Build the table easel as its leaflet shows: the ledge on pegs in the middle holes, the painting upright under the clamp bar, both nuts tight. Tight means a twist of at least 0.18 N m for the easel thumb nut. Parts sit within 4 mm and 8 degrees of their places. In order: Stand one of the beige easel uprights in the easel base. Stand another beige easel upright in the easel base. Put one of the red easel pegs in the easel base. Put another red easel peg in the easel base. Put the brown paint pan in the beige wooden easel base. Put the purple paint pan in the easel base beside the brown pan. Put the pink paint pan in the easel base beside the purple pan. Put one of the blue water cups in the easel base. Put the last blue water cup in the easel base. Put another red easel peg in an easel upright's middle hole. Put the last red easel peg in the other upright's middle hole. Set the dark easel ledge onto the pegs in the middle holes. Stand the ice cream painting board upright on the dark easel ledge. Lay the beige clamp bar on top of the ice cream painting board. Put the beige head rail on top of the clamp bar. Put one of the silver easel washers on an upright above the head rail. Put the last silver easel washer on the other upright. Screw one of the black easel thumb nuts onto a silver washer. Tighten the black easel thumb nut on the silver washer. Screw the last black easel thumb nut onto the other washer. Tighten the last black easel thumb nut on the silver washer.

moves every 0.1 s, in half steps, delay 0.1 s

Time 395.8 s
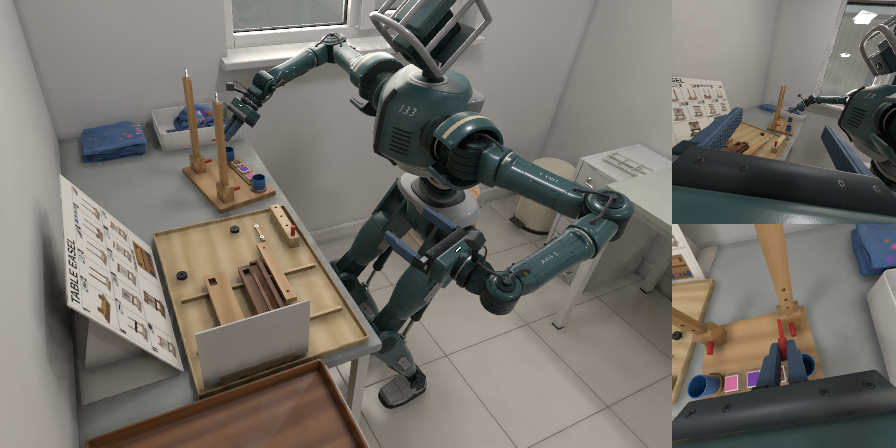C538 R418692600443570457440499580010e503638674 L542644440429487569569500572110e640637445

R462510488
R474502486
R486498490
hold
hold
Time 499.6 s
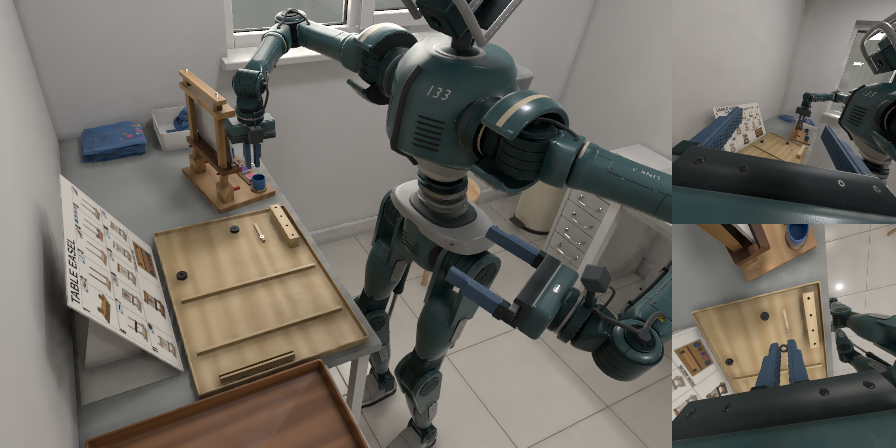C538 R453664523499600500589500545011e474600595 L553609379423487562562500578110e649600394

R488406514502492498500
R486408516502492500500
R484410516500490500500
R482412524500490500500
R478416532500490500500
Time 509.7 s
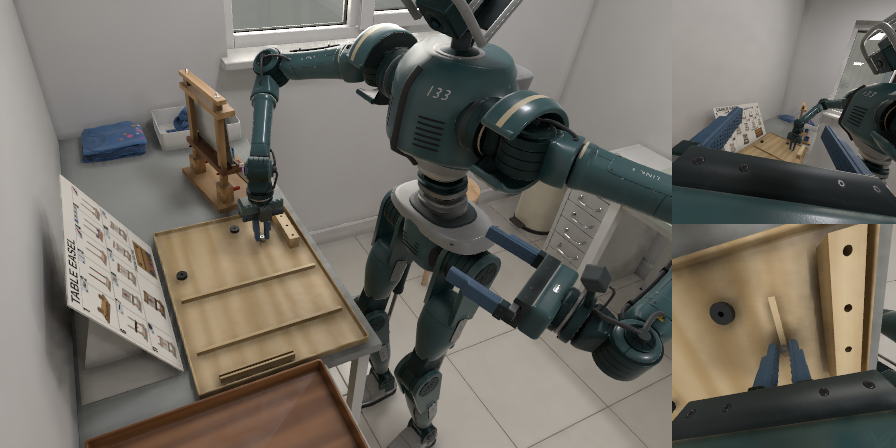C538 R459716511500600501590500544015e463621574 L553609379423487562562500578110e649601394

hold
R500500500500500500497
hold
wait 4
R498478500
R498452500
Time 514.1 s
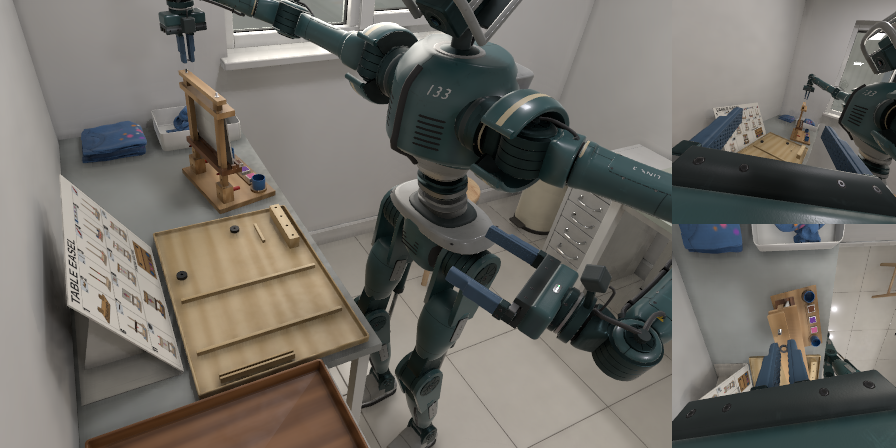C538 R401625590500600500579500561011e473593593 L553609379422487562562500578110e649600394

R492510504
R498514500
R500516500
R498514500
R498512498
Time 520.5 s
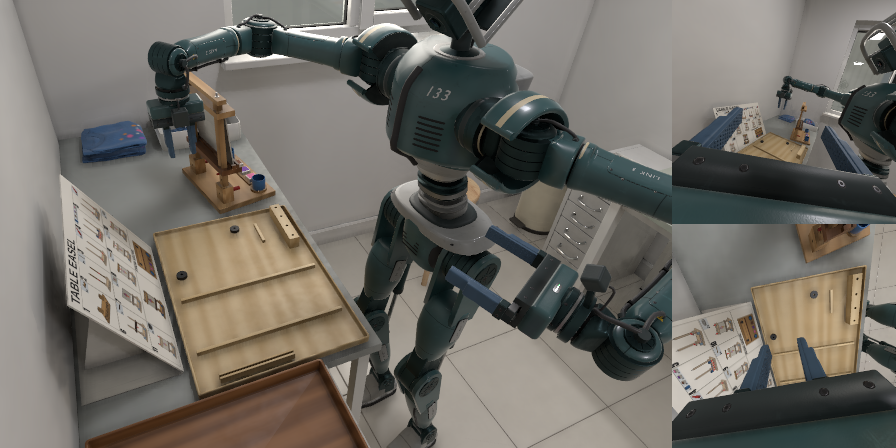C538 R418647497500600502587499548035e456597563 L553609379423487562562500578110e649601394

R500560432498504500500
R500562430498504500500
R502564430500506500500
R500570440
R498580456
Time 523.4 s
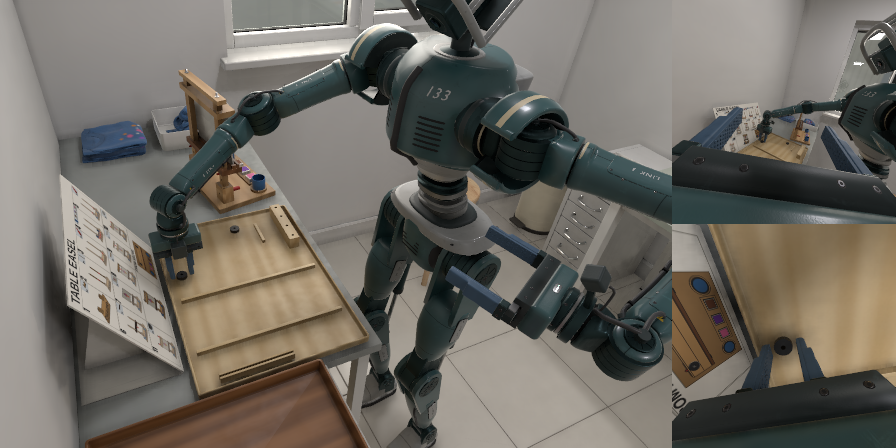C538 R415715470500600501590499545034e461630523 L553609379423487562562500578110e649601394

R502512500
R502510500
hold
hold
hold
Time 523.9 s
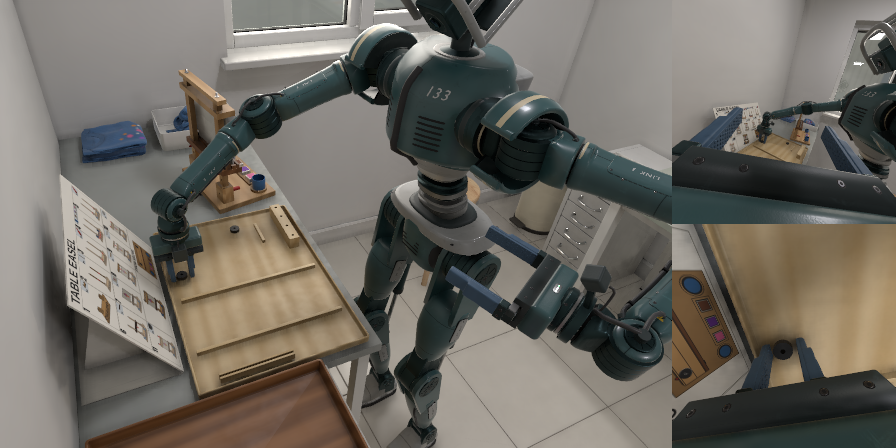C538 R415717470500600501590499544034e461631522 L553609379423487562562500578110e649601394

hold
R498500498
hold
R500500496
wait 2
R498500500
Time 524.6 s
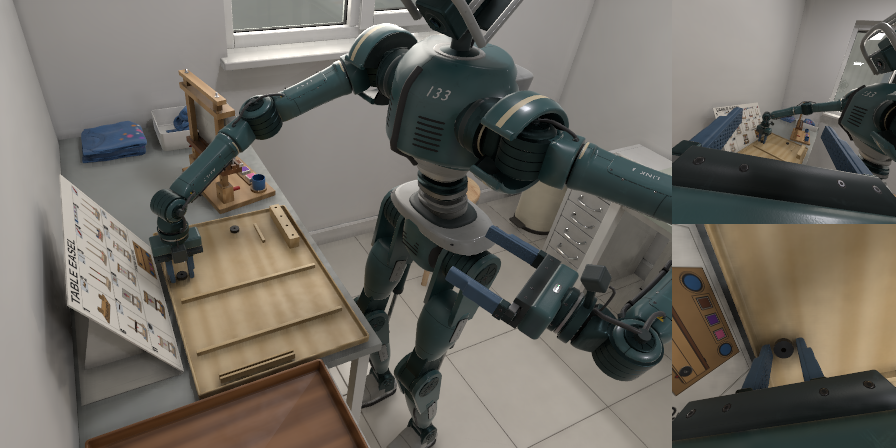C538 R415717470500600501590499545034e462631521 L553609379423487562562500578110e649601394

hold
hold
hold
R500500502
hold
R500500504
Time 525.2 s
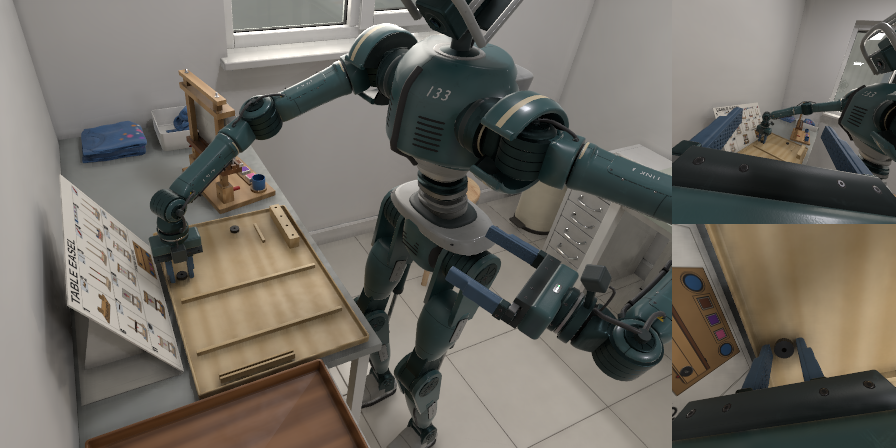C538 R415717470500600501590499544034e461631521 L553609379423487562562500578110e649601394

hold
hold
R500500500
hold
hold
R500500500500502500466
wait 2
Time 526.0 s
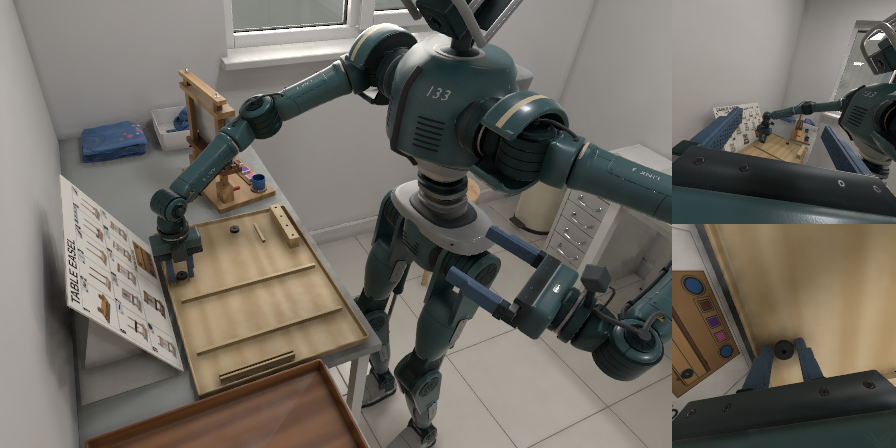C538 R415717470500600501590499544028e461631522 L553609379423487562562500578110e649601394

hold
hold
hold
R502478502
R504454504
R504426506
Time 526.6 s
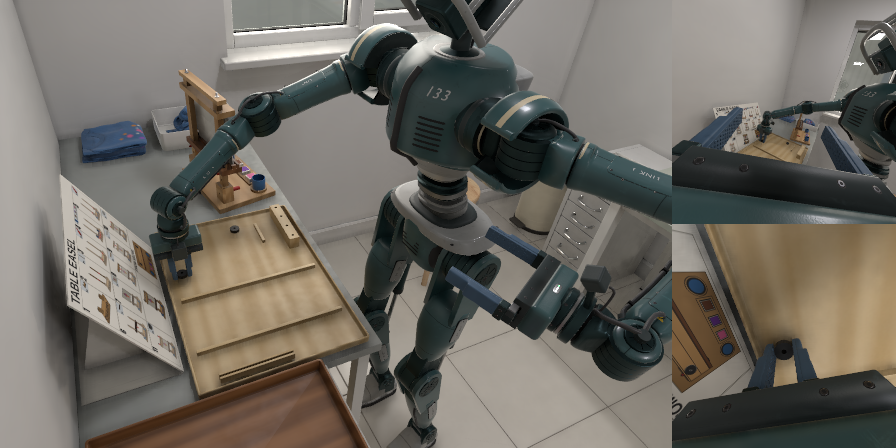C538 R415714470500600501590499544024e461630523 L553609379423487562562500578110e649601394

R506412504
R506402504
R508400506e482442540
R506402514500498500500
R506406522
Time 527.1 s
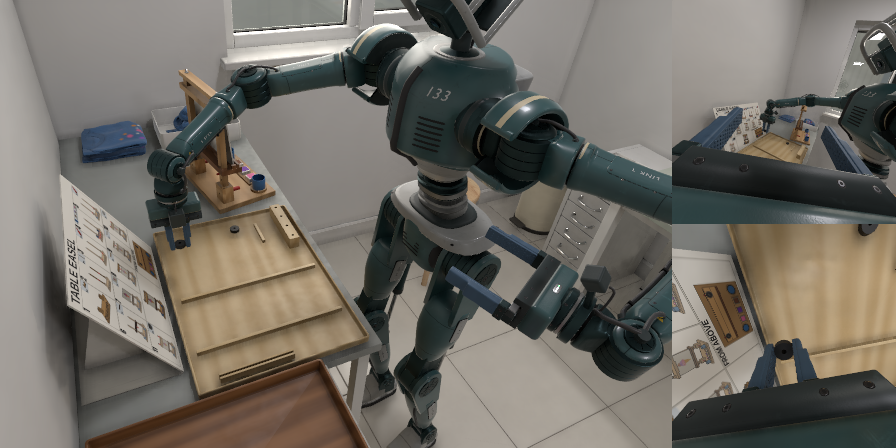C538 R417688473499600501590500544024e454615537 L553609379423487562562500578110e649601394

R504408530500498498500
R504410536500496498500
R502412538
R502412538500496500500
R504410538
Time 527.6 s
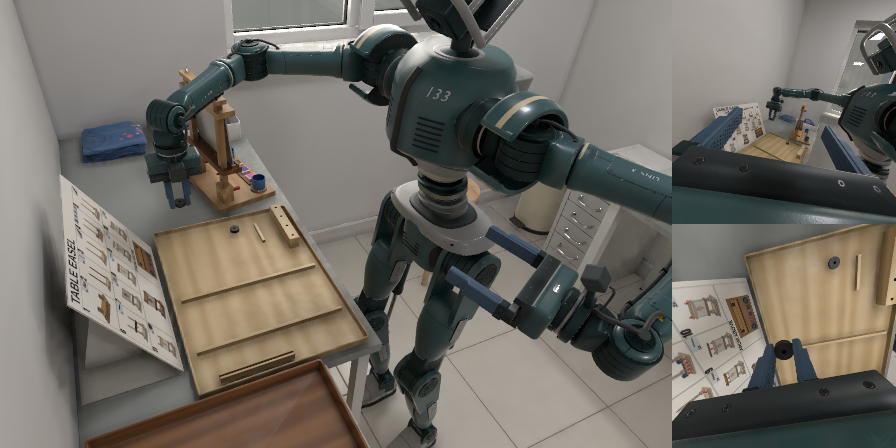C538 R418664482499600500588500547024e453604549 L553609379423487562562500578110e649601394

R506412542500496500500
R504416548500496498500
R500424558502496498500
R494434568502496500500
R492442576500496500500
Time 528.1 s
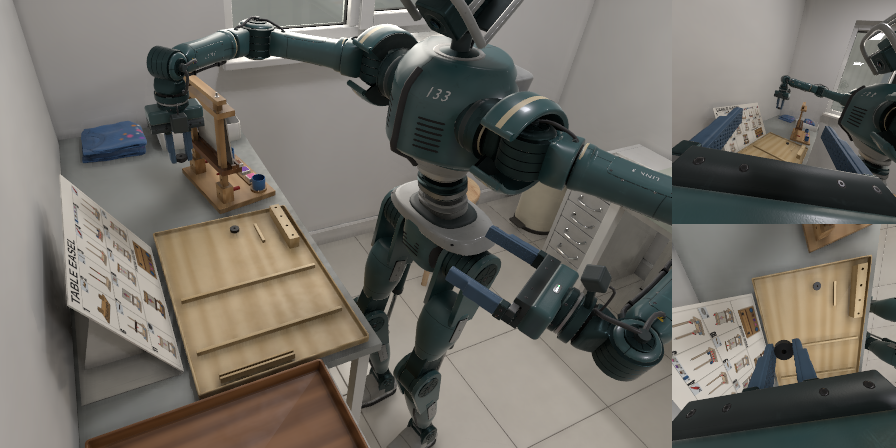C538 R418644494500600501587500549024e455597559 L553609379423487562562500578110e649601394

R488450582500494500500
R486456586
R484458586502496498500
R484458586500494498500e522484544
R484458586500494500500
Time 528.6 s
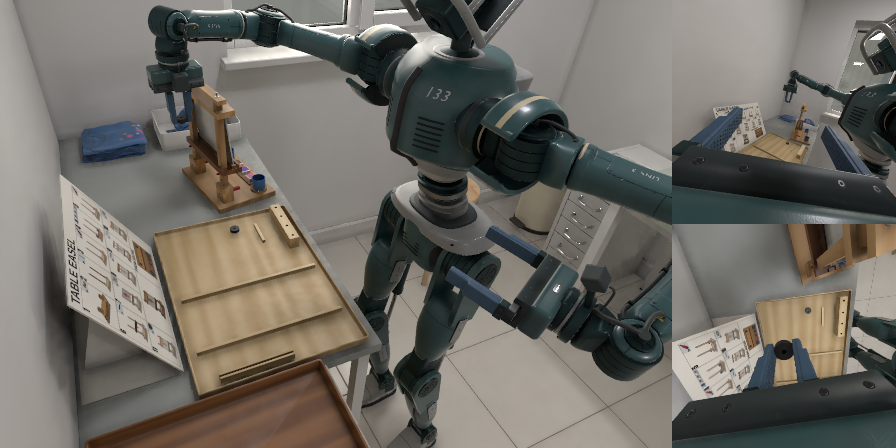C538 R414630518500600500584500554024e461593575 L553609379423487562562500578110e649601394

R484462590
R483470592502496500500
R483480592
R481488594500496500500
R481494596
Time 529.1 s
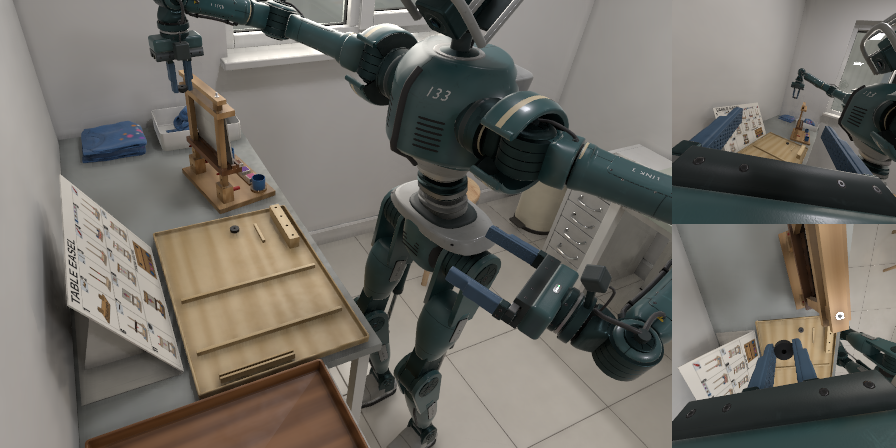C538 R410623542500600501582500557024e467593586 L553609379423487562562500578110e649601394

R479500596500498500500
R479502596502498500500
R479502596502496500500
R479502598
R479502598500498502500
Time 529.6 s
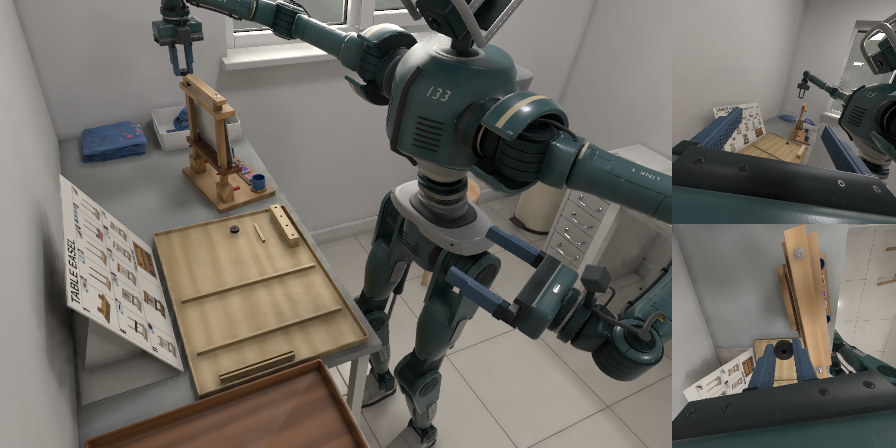C538 R405623565500600500581499559024e471594591 L553609379423487562562500578110e649601394

R479502596500498502500
R480500584
R484498568502498500500
R488498550
R490502536502498500500
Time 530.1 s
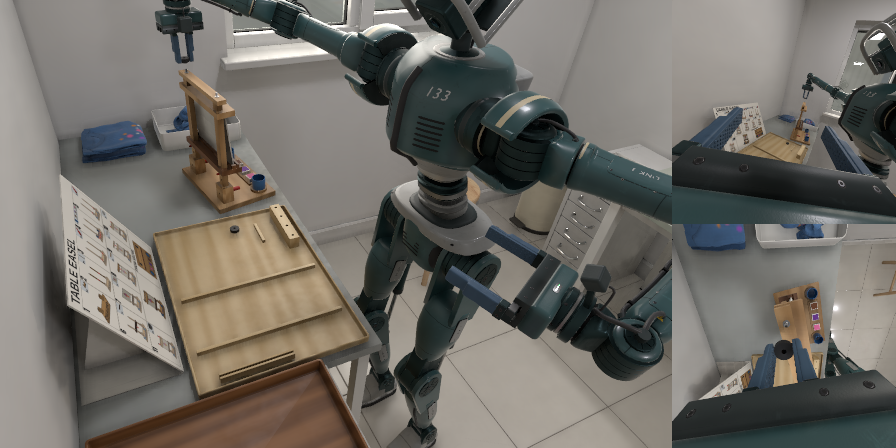C538 R400624588500600500580500560024e472593592 L553609379423487562562500578110e649601394

R494506520
R498510506
R500512500e506498506
R500512498
R500512500
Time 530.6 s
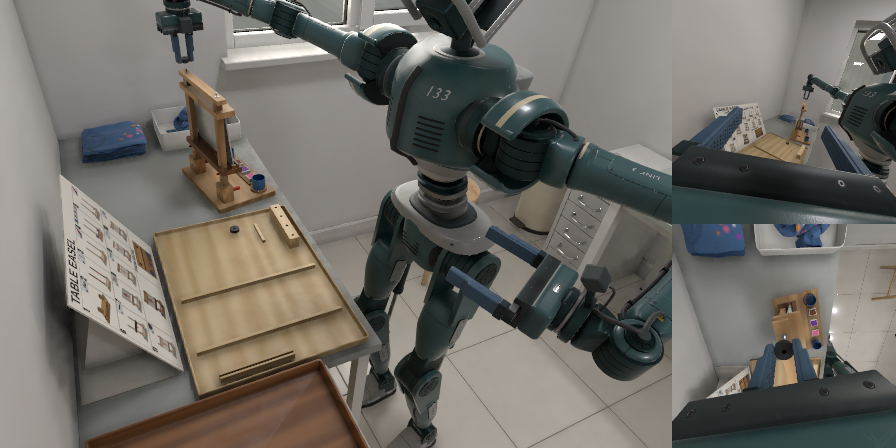C538 R399626590500600501579499561024e472593592 L553609379422487562562500578110e649601394

R500512502
R500508502
R500506500
R500504500
R500504500
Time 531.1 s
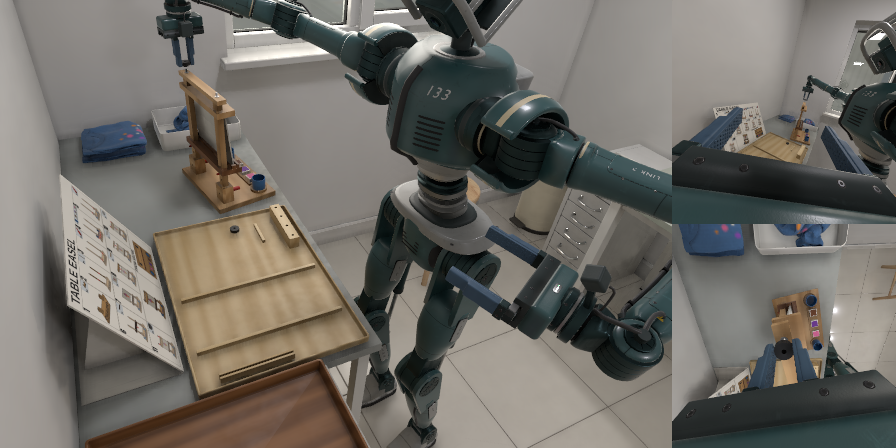C538 R399628590500600501579499561024e473594592 L553609379423487562562500578110e649600394

R502504500
R502504500
R500502500
hold
hold
hold
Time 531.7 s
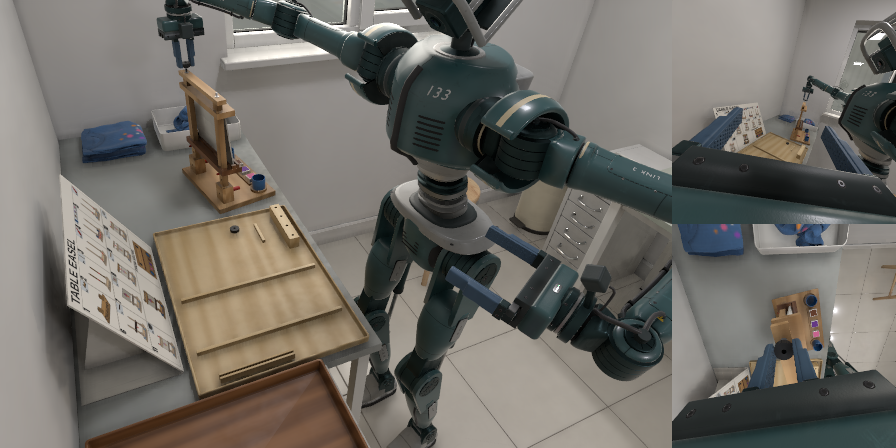C538 R399629590500600501579499561024e473594593 L553609379423487562562500578110e649600394

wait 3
R500502500
R500504500
R500504500
R500504500
hold
R500502500
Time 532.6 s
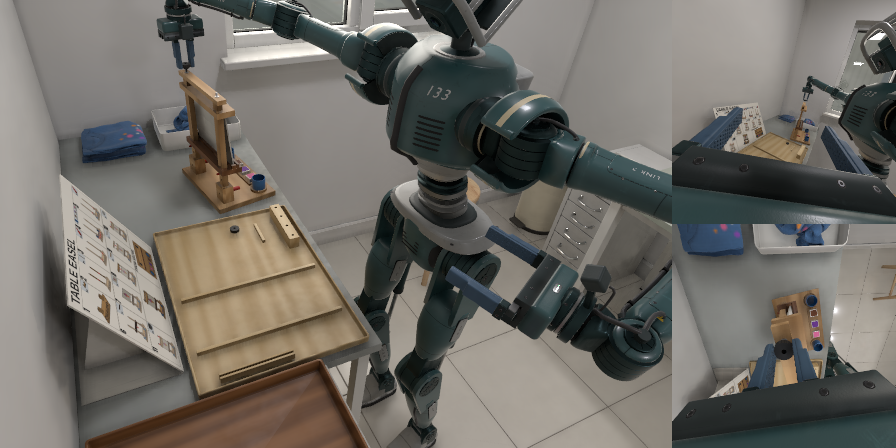C538 R399630590500600501579499561024e473594593 L553609379423487562562500578110e649600394

R500502500
hold
R500502500
R498502500
hold
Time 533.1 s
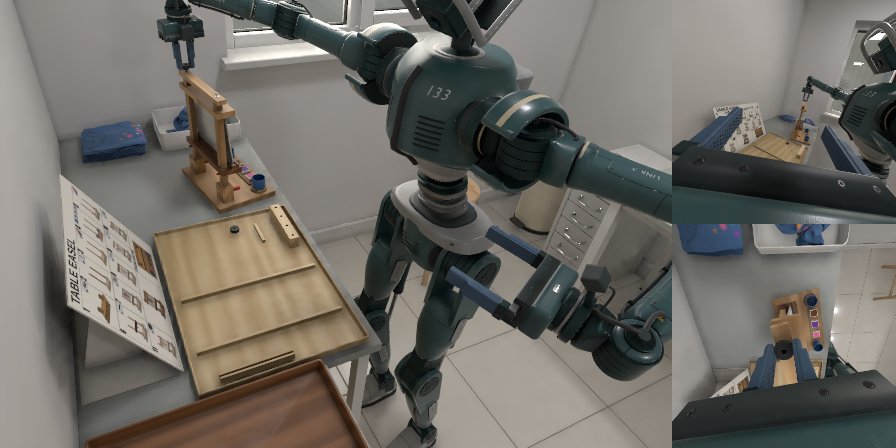C538 R399630590500600501579499561024e473594593 L553609379423487562562500578110e649600394

R500502500
hold
R502502500
R500502500
R500502500
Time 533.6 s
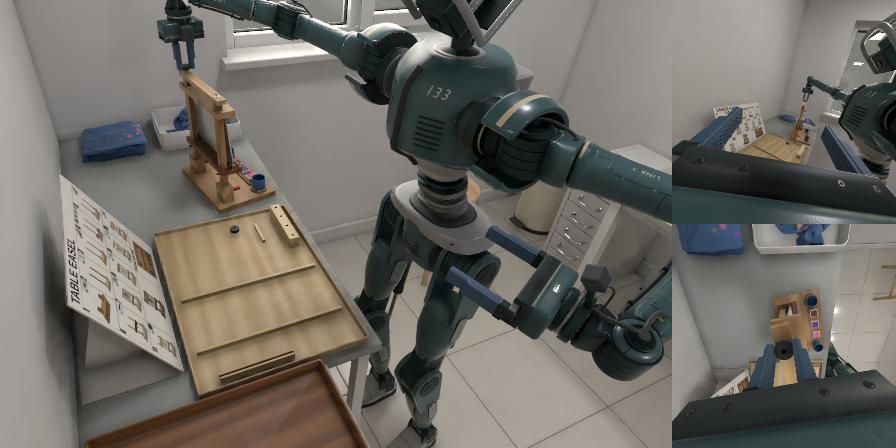C538 R399631590500600501579499561024e473595593 L553609379423487562562500578110e649600394

hold
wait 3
R500502500
hold
hold
R500502500
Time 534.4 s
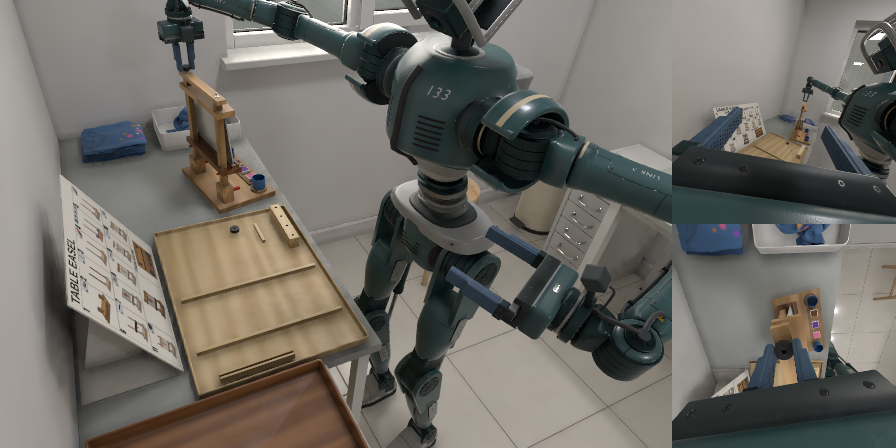C538 R399631590500600501579499561024e473595593 L553609379423487562562500578110e649600394

hold
hold
R500500500
hold
R500502500
hold
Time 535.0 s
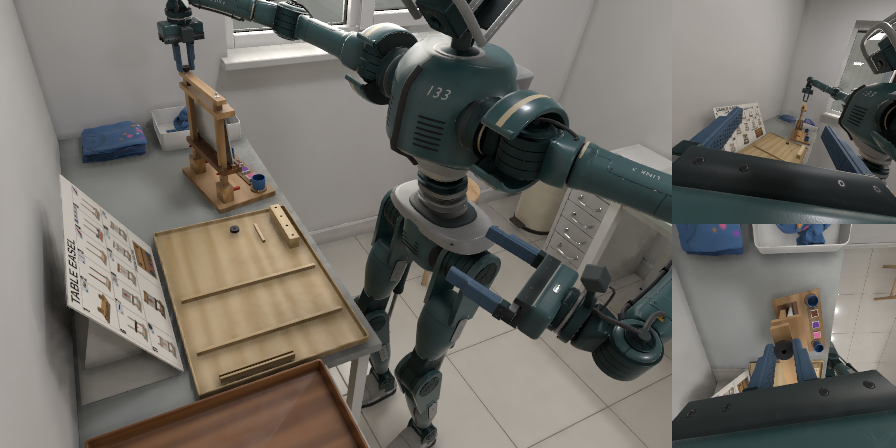C538 R399632590500600501579500561024e473595593 L553609379423487562562500578110e649600394

R500504500
hold
R500500500
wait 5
R500500500500500500506
hold
hold
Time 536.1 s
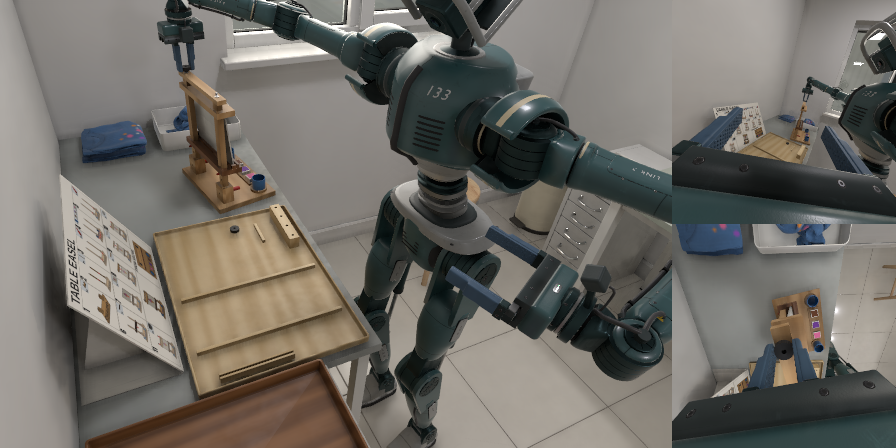C538 R399632590500600501579500561024e473595593 L553609379423487562562500578110e649600394

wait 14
R500500500500502500500
R500500500500514500500
R500500500500526500500
R500500500500532500500
R500500500500532500500
R500500500500532500500
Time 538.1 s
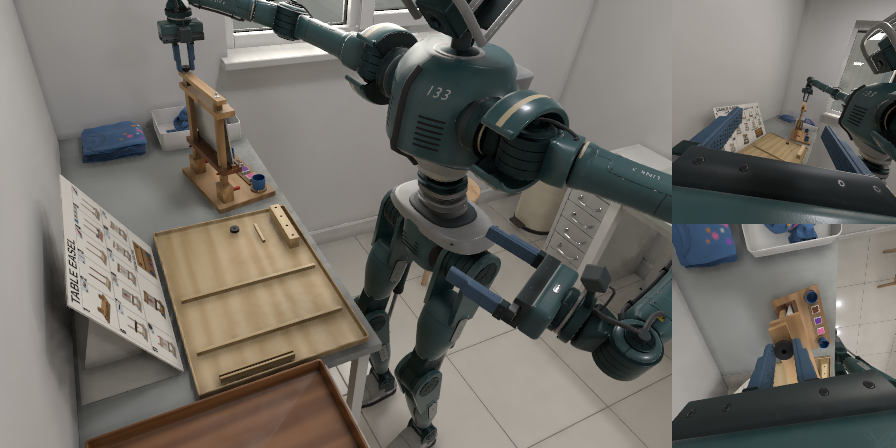C538 R399632590500600501589500545024e473595593 L553609379423487562562500578110e649600394

R500500500500532500500
R500500500500532500500
R500500500500532500500
R500500500500532500500
R500500502500530500500
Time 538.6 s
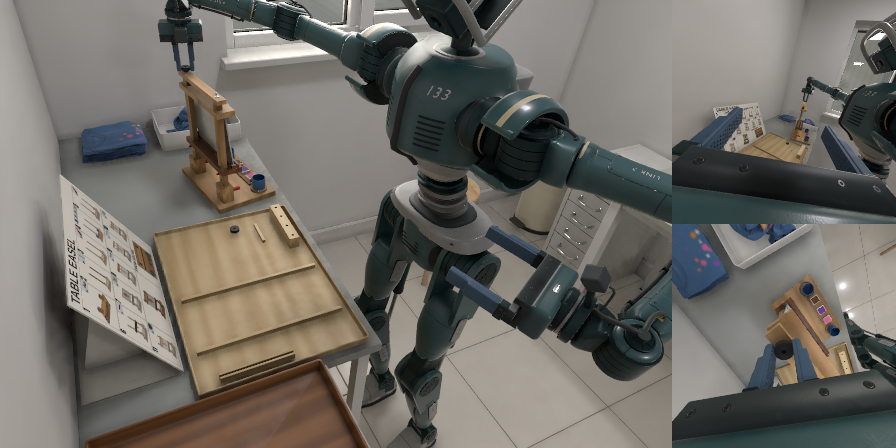C538 R399632591500600501598500517024e473595593 L553609379423487562562500578110e649600394

R500500502500530500500
R500500500500532500500
R500500500500532500500
R500500500500532500500
R500500500500532500500
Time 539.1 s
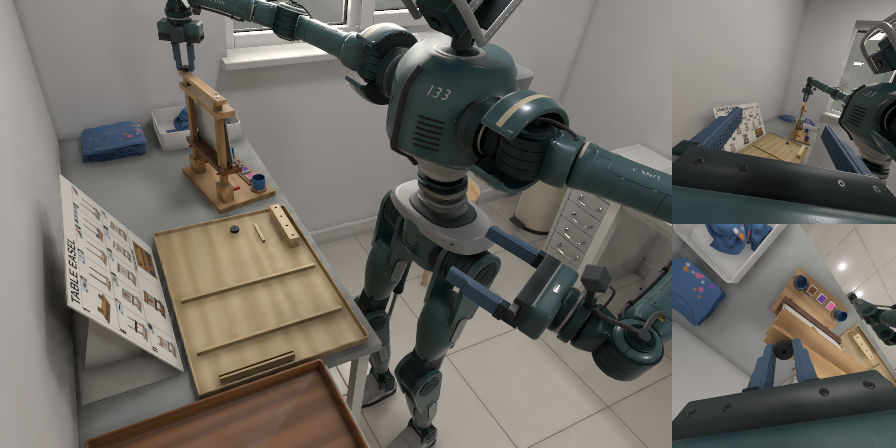C538 R399632591500600501600500492024e473595593 L553609379423487562562500578110e649600394

R500500500500532500500
R500500500500532500500
R500500500500528500500
R500500500500516500500
R500500500500506500500
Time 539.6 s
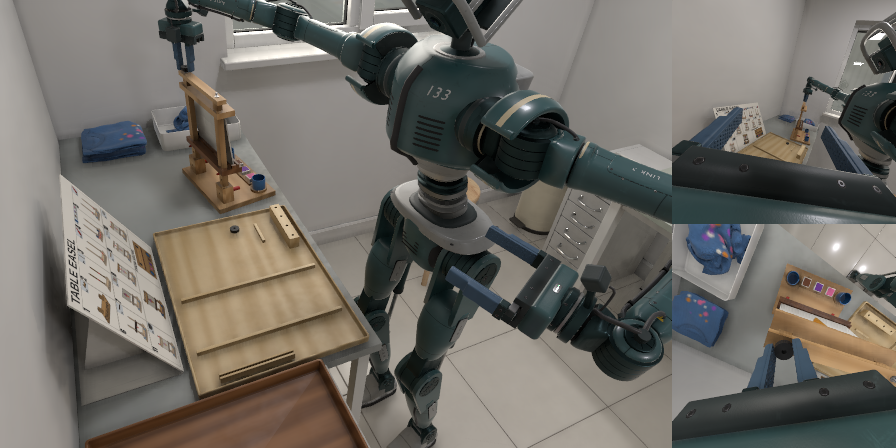C538 R399632592501600500593499464024e473595593 L553609379423487562562500578110e649600394

hold
hold
R500500500500506500500
R500500500500532500500
R500500500500560500500
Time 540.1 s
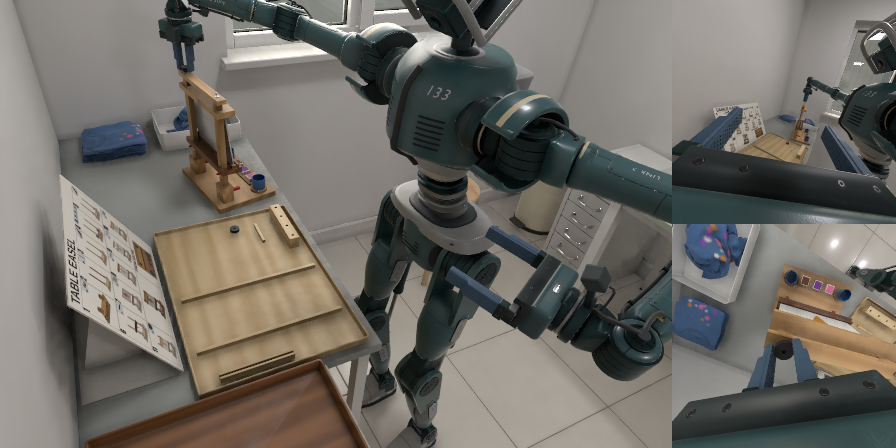C538 R399632592501600500592499460024e473595593 L553609379423487562562500578110e649600394

R500500502500572500500
R500500502500574500500
R502500500502574500500
R502500500502576500500
R500500500500576500500
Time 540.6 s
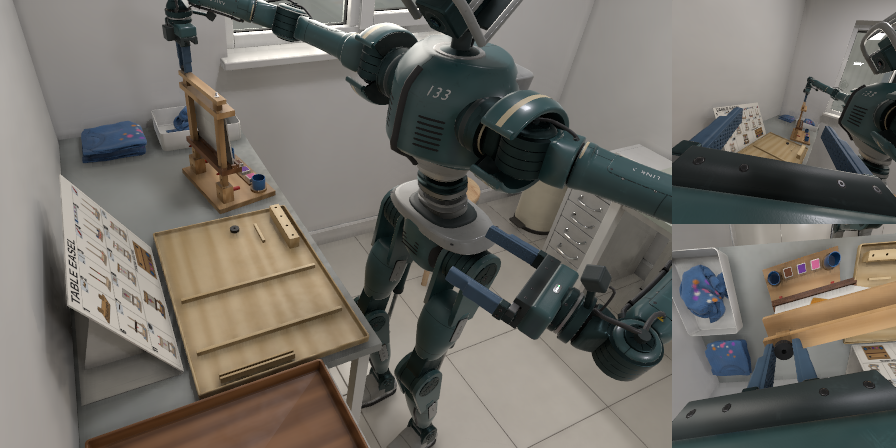C538 R400632592501600500552500415024e473596593 L553609379423487562562500578110e649600394

R500500502500574500500
R500500500500574500500
R500500500500574500500
R500500500500574500500
R500500500500574500500
